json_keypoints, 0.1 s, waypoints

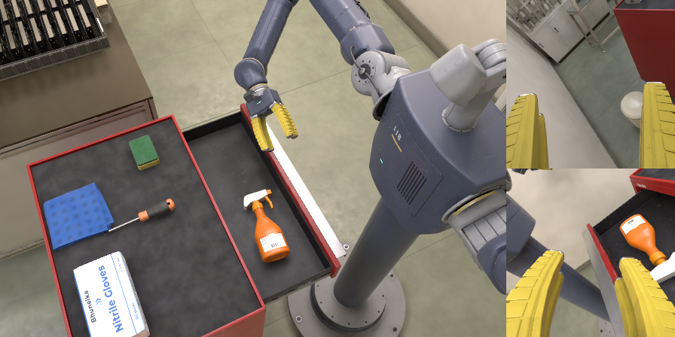R 280 -280 1045, -1 96 -27, 74 -18 -65, 65. L 258 581 1205, 89 -24 -39, -41 -80 -43, 110. Camera 630 376 2095, -20 -49 -85, -93 36 1
{"right": {"points": [280.8, -395.7, 1077.4, 247.9, -272.8, 1072.1, 311.1, -287.7, 1017.1]}, "left": {"points": [150.8, 609.8, 1251.7, 231.2, 528.7, 1176.9, 284.0, 633.3, 1233.4]}}

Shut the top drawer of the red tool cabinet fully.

{"right": {"points": [180.5, -462.0, 1049.5, 218.2, -342.3, 1070.6, 252.8, -370.4, 998.8]}, "left": {"points": [150.9, 609.8, 1251.6, 231.4, 528.7, 1176.8, 284.2, 633.4, 1233.4]}}
